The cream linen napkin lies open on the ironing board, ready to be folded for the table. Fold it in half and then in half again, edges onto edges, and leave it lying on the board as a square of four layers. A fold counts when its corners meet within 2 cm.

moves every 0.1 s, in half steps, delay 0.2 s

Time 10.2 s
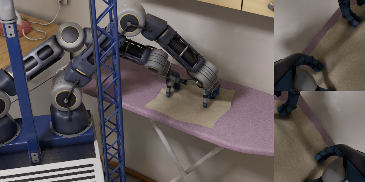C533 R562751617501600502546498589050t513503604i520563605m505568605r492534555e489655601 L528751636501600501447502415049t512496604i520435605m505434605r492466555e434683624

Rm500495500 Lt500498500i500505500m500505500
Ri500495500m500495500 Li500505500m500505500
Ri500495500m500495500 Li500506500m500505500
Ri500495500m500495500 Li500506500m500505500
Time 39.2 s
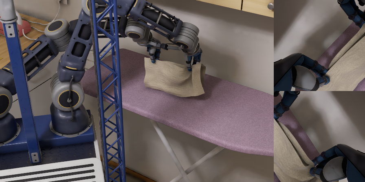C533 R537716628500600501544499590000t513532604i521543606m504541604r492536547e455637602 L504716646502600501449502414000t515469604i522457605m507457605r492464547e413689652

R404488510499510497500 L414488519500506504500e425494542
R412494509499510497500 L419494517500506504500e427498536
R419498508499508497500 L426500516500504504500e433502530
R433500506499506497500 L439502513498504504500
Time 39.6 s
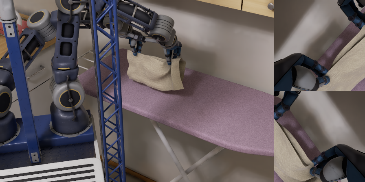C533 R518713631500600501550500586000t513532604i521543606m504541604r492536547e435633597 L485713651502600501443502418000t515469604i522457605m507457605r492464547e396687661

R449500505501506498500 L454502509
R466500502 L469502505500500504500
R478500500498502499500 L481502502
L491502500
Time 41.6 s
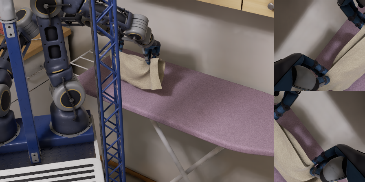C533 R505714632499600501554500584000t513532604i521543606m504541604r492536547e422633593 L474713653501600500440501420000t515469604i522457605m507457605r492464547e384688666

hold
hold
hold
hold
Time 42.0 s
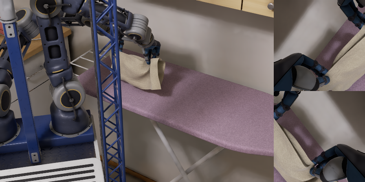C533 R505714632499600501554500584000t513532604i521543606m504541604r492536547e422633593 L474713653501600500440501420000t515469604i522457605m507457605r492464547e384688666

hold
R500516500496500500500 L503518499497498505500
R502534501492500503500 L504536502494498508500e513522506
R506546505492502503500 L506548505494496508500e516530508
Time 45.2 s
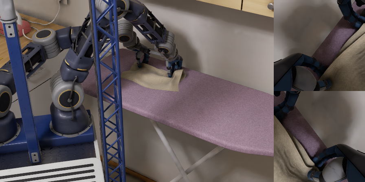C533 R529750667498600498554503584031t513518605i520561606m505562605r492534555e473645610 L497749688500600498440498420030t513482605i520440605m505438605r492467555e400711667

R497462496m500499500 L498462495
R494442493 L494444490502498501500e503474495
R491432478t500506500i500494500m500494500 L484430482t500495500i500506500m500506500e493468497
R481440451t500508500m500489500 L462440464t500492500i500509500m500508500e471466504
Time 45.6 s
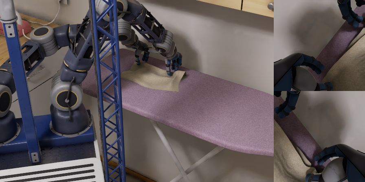C533 R529743666499600500554500584032t513517605i520561606m505561605r492534556e468642607 L497742688501600500440500420031t513482604i520439605m505439605r492467556e398707667

R474458425t500505500i500494500m500495500 L440458449t500494499i500502499m500502499r500500499e452470513
R471480411t500505500i500494500m500495500 L428480441t499497500i500504500m500504500r500499500e439482517
R470496410t500504500 L426494441t499498500i500504500m500505500e439490517
R473506421t499500500i500498500m500499500 L436506448i500504500m500504500
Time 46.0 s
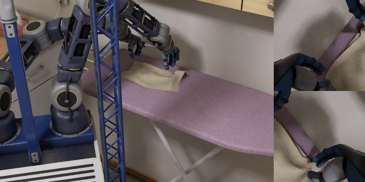C533 R523734650500600500554500584016t513525605i520553606m505553605r492534556e455637602 L484733677501600501441501420018t513475604i520445605m505445605r492466555e389701669

R478508439t500506499i499496499m500496499r500500499 L452508457t500497500i500503500m500503500
R486506464t500502500i500499500m500499500r499500500 L473506474t501495499i500503499m500503499r500500499
Rr499500500 Lt500498500i500501500m500501500r500501500
Rr500500501 Lt501495499i500503499m500503499r500501499
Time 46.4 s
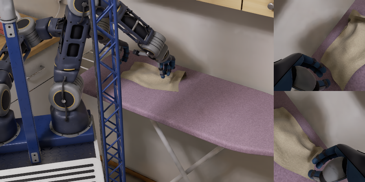C533 R519735640500600500554500584009t513528604i520550605m505550605r492534555e449635599 L476735670500600501441501420011t513473604i520449605m505449605r492466555e381700671

R501498498r501500500 Lt500502501i500499501m500499501r500501500
Lt500495498i500502499m500503499r500500499
Lt500502501i500498501m500498501r500500501
R502506510
R507522528
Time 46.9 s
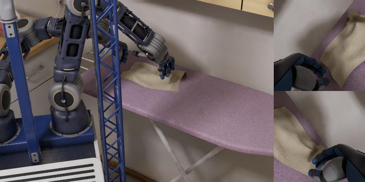C533 R519735640500600500554500584011t513528605i520551606m505551605r492534555e449635599 L476735669500600500441500420005t513469603i520451605m505451605r492467555e381700671

R509536537
R506540534
R502540528
R502542519
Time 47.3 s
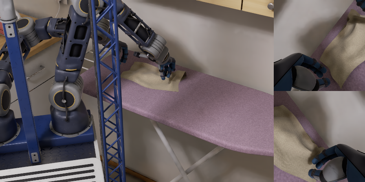C533 R521741646500600500554500584011t513528605i520551606m505551605r492534555e457637600 L476735669500600500441500420011t513472605i520449606m505449606r492467556e381700671

R500538509
R498532504
R498520499
hold
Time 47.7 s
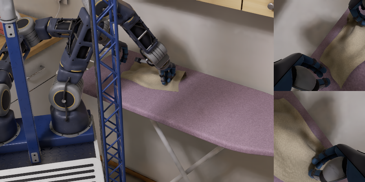C533 R521750650500600500554500584011t513528605i520551606m505551605r492534555e466641599 L476735669500600500441500420011t513472605i520449606m505449606r492467556e381700671

R496506494i500501500
R494506490500502500500
R492506485500504500500
R487506481499506502500t500499500m500501500
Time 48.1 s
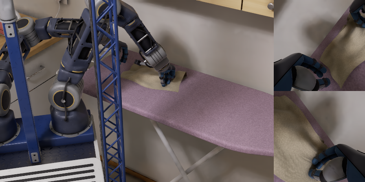C533 R521751650501600500554499584010t513528604i520551605m505551605r492534555e466641599 L476735669500600500441500420011t513472605i520449606m505449606r492467556e381700671

R484508477499508502500
R484508473499508502500i500497499
R482508469497508501500i499495499m500499500e483494507
R481508466497508501500i499492498e481492511
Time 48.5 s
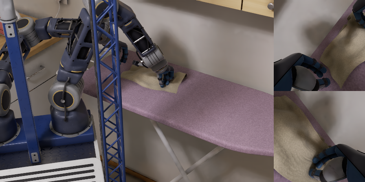C533 R519750647501600501558499581013t513528604i520556606m505552606r492534555e463640598 L476735670500600500441500420011t513472605i520449606m505449606r492467556e381700671

R482508472497506501500i499491498m500499500
Ri499492498
R495506491i499493499
Rm500499500
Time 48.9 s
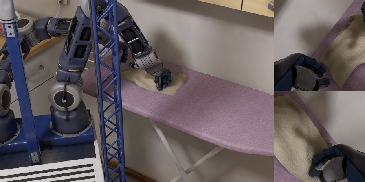C533 R516751643501600501562498578011t513529604i521553605m505552605r492534555e460638600 L476735669500600500441500420011t513472605i520449606m505449606r492467556e381700671

Rt500498501i498492499
Ri498492498
R497500492t500499500 L502498501
R498484495 L505498504
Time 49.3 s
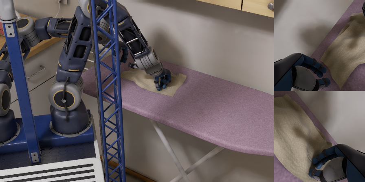C533 R516751642501600501562499578009t512529604i520550606m505551605r492534555e460638600 L476735670500600500441500420011t513472605i520449606m505449606r492467556e381700671

R505462503t500486500i500511500m500512500 L509498509t500511500i500490500m500490500
R511444510500498500500t500477500i501526501m500521500 L514498513
R517448515500496500500t500481500m500520500 L517500519
R523468522500496500500i501516500 L522504524e519510498
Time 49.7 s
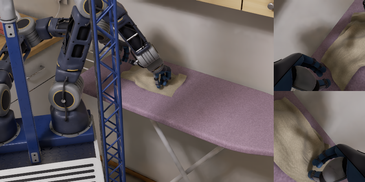C533 R517743644501600500561500579039t512513605i520563605m505565606r492534555e454636599 L478735672500600500441500420028t513481605i520440606m505441606r492467556e382700671

R531486528500496500500i500506500 L526506528e523516498
R536494535502494501500 L531508532e526516497
R545494541502494501500 L535510539
R550494548500494500500 L537512544
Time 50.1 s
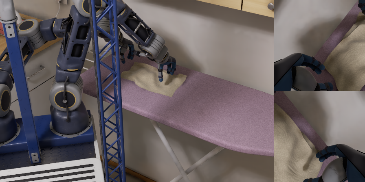C533 R523740650500600500559500581054t512506605i520573605m505573606r492534555e457638601 L483736678500600500441500420031t513483605i520439606m505439606r492467556e387703670

R556496555500494500500 L541514548
R560498560500494500500 L546514553
R550498548501496498500 L537512542e536516489
R524498525501498498500 L517504521e522514495
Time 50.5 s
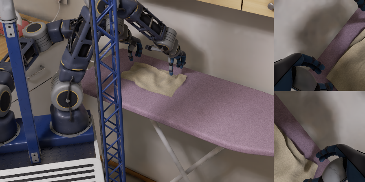C533 R535739662500600500555500584054t512506604i520573605m505573605r492534555e468642608 L492740689500600500441500420031t513483605i520439606m505439606r492467556e395705668

hold
hold
hold
hold
R499496497
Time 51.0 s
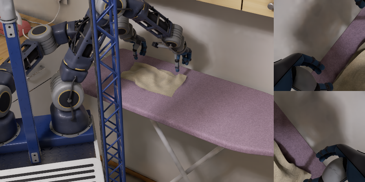C533 R539739665500600500554500584054t512506605i520573605m505573605r492534555e470644610 L495741692500600500441500420031t513483605i520439606m505439606r492467556e397707667

L499498497
R499496497
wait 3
R481500489t500513500i500488500m500488500 L493500486t500494500i500507500m500506500
R463502480500498500500 L486502473500502500500
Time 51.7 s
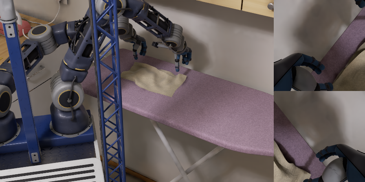C533 R539739665500600500554500584054t512506605i520573605m505573605r492534555e470644610 L495741692500600500441500420031t513483605i520439606m505439606r492467556e397707667

R456502477t500512500i500489500m500488500 L484502468t500494500i500507500m500506500
R455504479500498500500t500511500i500487500m500487500 L484502468t500495500i500505500m500506500
R452510475t500510500i500494500m500494500 L483508465500502500500t500496500
R448518473t500504500i500493500m500494500 L484516464t500498500m500501500
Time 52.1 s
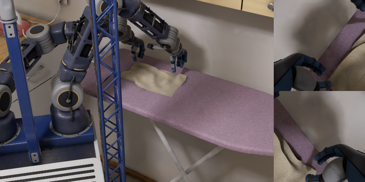C533 R530740661500600500553500585025t512520605i520558606m505558606r492534555e465641606 L492742686500600500440500420017t513476605i520447606m505446606r492467556e394706669

R456530477t500504500m500496500 L486528469t500495499i500504499m500503499r500500499e492518507
R468540483t500503499i500496499m500497499 L491538478t500498500i500501500m500501500
R482542487t501510497i499494498m500494497r500500498 L495536487
R490534493t500501500i500499500m500499500r499500500e531514486 L497526492i500499500
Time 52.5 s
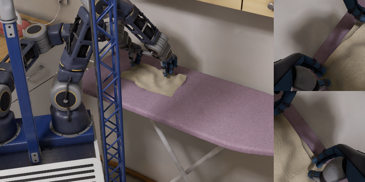C533 R522745657501600500553500585013t512526605i520552606m505552606r492534555e465640601 L489746681500600500439500421010t513473604i520450605m505449605r492467555e391709670

R495520496m500501501e514508502 L496514494
R496506494500498500500m500502501r500500501e500502509 L494506493r500500501
R494504490t500496501i501503501e497498507 L494506490
R493504488m500502500e496498505 L490506489
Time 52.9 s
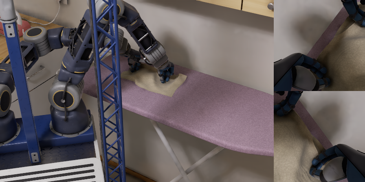C533 R520751656501600500553499585006t513531604i519549605m505550605r491534555e468642600 L489751679501600501439501421009t513471604i520449606m505449606r492467555e390710671

R490504484t500495501i501502500 L489506486t499502500
R489506481 L486506482m500500499
R488506479m500499500 L485506480i500501499
R487506476t500496501i499497500m500499500 L484506477t499502501i500502499
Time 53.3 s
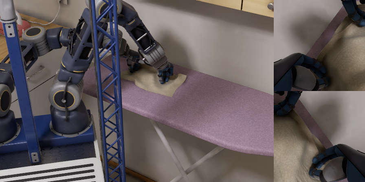C533 R519751654501600501553499585012t513528604i521554606m505552605r492534555e466641600 L487751677501600501439501421010t513471604i520448606m505449605r492467556e389710671

R487506472t500499500i499497499 L483506476
R487506472t500507498i498493498m500498499r500500499 L481504475t500503501m500500501
R492506479t501513496i498490497m500496498r500500497 L486504482t500505501i499503500
Rt501515495i498489497m500494497
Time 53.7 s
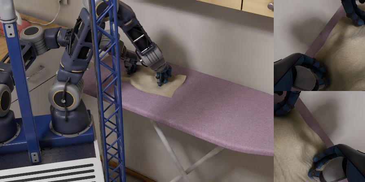C533 R516751649501600501552499585013t513528604i521556606m505551605r492534555e464640599 L484751673501600501439501421008t512469604i520448605m505449605r492467556e387709672

Rt502514494i499490497m500494497 Lt500505501
Rt501511496r500500498 Lt500505501
Rt501509497i499495499r500500498
Rt500507498i499496499m499496499r500500498 Lt500508501i500499499m500497500
